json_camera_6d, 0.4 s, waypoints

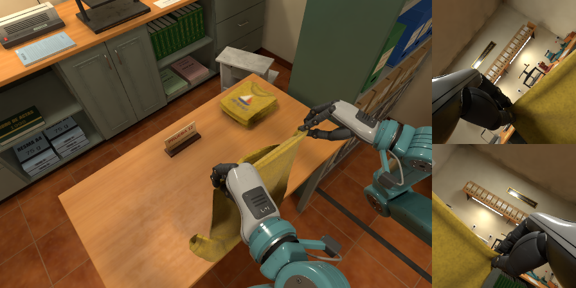R 206 -38 592, -63 15 76, -50 -83 -24, 0, tips 16 35 125, 22 49 125, 4 45 124. L 14 67 464, -40 3 91, 28 96 9, 0, tips 15 -37 125, 22 -50 126, 3 -47 126. Base. Camera 880, -5 -60 -80
{"right": {"position": [0.206, -0.038, 0.592], "rotation": [-0.601, 0.531, -0.597, -0.497, -0.834, -0.242], "gripper": 0.000, "thumb": [0.016, 0.035, 0.125], "index": [0.022, 0.049, 0.125], "middle": [0.004, 0.045, 0.124]}, "left": {"position": [0.014, 0.067, 0.464], "rotation": [0.873, -0.288, 0.394, 0.275, 0.957, 0.091], "gripper": 0.000, "thumb": [0.015, -0.037, 0.125], "index": [0.022, -0.050, 0.126], "middle": [0.003, -0.047, 0.126]}, "base": [0.000, 0.000, 0.000]}

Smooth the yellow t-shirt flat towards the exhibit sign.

{"right": {"position": [0.236, -0.044, 0.620], "rotation": [-0.594, 0.484, -0.643, -0.460, -0.860, -0.222], "gripper": 0.000, "thumb": [0.018, 0.066, 0.110], "index": [0.019, 0.028, 0.115], "middle": [0.005, 0.037, 0.120]}, "left": {"position": [0.043, 0.049, 0.478], "rotation": [0.868, -0.237, 0.437, 0.236, 0.970, 0.057], "gripper": 0.000, "thumb": [0.019, -0.068, 0.110], "index": [0.019, -0.030, 0.116], "middle": [0.006, -0.036, 0.119]}, "base": [0.000, 0.000, 0.000]}
